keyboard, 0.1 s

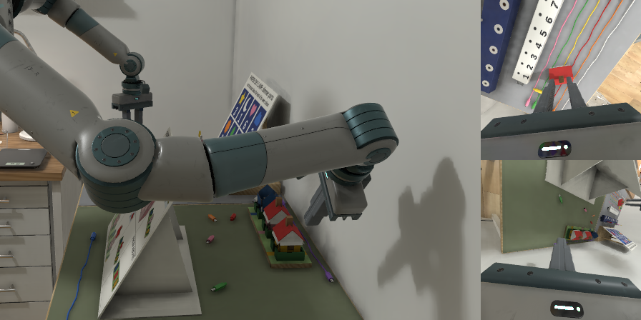R 147 391 951, -15 76 63, -17 -65 74, 0. L -330 528 1862, 0 100 0, -70 0 -72, 30. Base. Camera 1412, 1 29 96, 100 -5 0

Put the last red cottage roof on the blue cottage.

-
